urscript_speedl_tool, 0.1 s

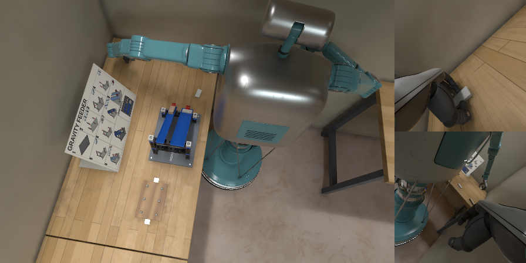R 505 1149 798, 0 100 0, -100 0 0, 21, tips 15 22 125, 15 73 125, 6 43 74. L -328 1280 939, 0 100 0, -11 0 -99, 11, tips 17 -27 106, 18 -64 107, 6 -44 68. Base. Camera 1282, 4 93 36, 100 -5 0

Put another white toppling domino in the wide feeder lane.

speedl(in_tool([0.000, 0.000, 0.000, 0.00, 0.00, 0.00]), a=5) # right
rq_move(197) # right
set_thumb([0.000, 0.000, 0.000]) # right
set_index([0.000, 0.000, 0.000]) # right
set_middle([0.000, 0.000, 0.000]) # right
speedl(in_tool([-0.001, -0.003, -0.015, 0.00, 0.00, 0.00]), a=5) # left
rq_move(229) # left
set_thumb([0.000, 0.000, 0.000]) # left
set_index([0.000, 0.000, 0.000]) # left
set_middle([0.000, 0.000, 0.000]) # left
set_base([0.000, 0.000, 0.00])
